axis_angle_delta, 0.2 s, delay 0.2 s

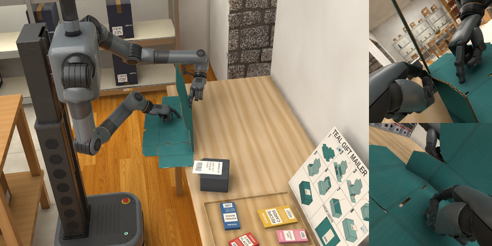R 406 75 798, 25 5 -97, 97 7 25, 0, tips 35 77 95, 30 110 121, 6 40 65, -13 38 59. L 550 140 847, -11 -41 -91, 22 88 -42, 0, tips 35 -77 94, 30 -110 121, 6 -40 65, -13 -37 59. Base. Camera 320 -1680 2021, 8 81 -57, 99 -12 -3

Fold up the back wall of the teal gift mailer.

right position: 0.0 -0.1 -1.0; rotation: -0.34 0.94 0.02 2.7; thumb: 0.0 0.0 0.0; index: 0.0 -0.6 0.2; middle: 0.0 0.0 0.1; ring: 0.0 0.0 0.0
left position: 2.3 0.2 -1.4; rotation: -0.87 0.14 0.48 6.6; thumb: 0.0 0.0 0.0; index: 0.0 -0.3 -0.2; middle: 0.0 0.0 0.1; ring: 0.0 0.1 0.1
